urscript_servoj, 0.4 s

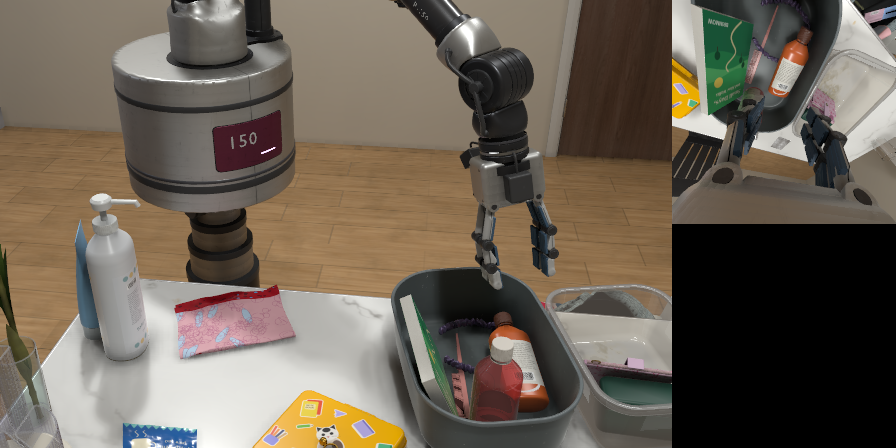R joints -7 69 54 0 42 33, 730 82 224, 26 3 -96, 42 90 14, 63. Torso joints 181. Camera 1262 -633 788, -69 52 -50, 60 80 0
servoj([-0.1182, 1.2000, 0.9451, -0.0049, 0.7289, 0.5775])
rq_move(121)
set_torso([0.181])

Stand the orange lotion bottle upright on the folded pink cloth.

servoj([-0.1262, 1.3587, 0.8742, 0.0766, 0.7117, 0.7050])
rq_move(99)
